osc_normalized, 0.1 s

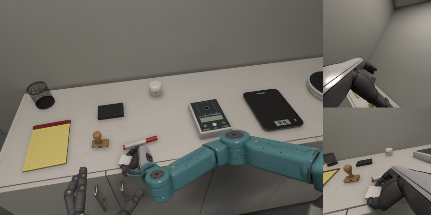R 665 -67 17, 72 25 -65, 32 -95 0, 21, tips 15 21 124, 15 70 125, 6 44 69. L 513 88 294, 43 -88 -19, -88 -36 -32, 96, tips 15 12 123, 21 -106 124, 4 -106 125. Camera 320 170 695, 42 -55 -72, -81 -58 -3

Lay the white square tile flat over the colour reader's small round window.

[-0.019, -0.059, 0.087, 0.000, 0.001, 0.007, 0.86, 0.000, 0.000, 0.000, 0.000, 0.000, 0.000, 0.000, 0.000, -0.012, 0.000, 0.000, 0.000, 0.000, 0.000, 0.000, -1.00, 0.000, 0.000, 0.000, 0.000, 0.000, 0.000, 0.000, 0.000, 0.000]
